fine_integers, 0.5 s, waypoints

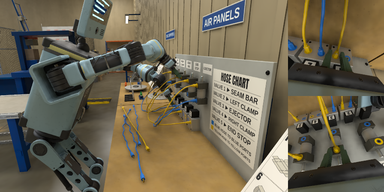R 671 69 291, 64 1 -77, 0 100 0, 25. L 670 229 60, 45 -1 -89, 3 100 0, 25. Base. Camera 331 -1044 466, 10 96 -26, 99 -11 -3
67124,6921,29133,-25,24490,61,2541,67000,22915,5996,330,26747,-112,2540,0,0,0

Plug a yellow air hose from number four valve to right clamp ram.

58974,4083,34771,2641,24348,-1001,2541,61189,22628,15421,-2747,26376,1012,2541,15,4,-1
